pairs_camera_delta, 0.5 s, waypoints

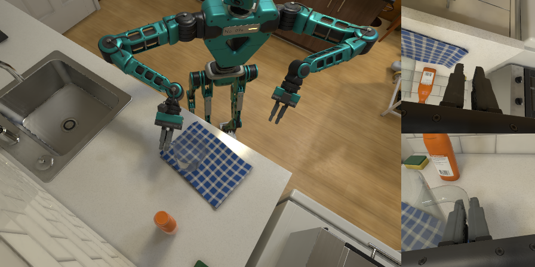R -134 49 866, -19 98 -3, -98 -19 5, 9. L 294 -56 939, -35 88 32, 89 42 -17, 16. Camera 933, 4 -45 -89

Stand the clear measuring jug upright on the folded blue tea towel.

R: position x=+62 y=-3 z=+19 rotation rx=+0.0 ry=+0.4 rz=+0.7 grip=-9 | L: position x=+0 y=+0 z=-1
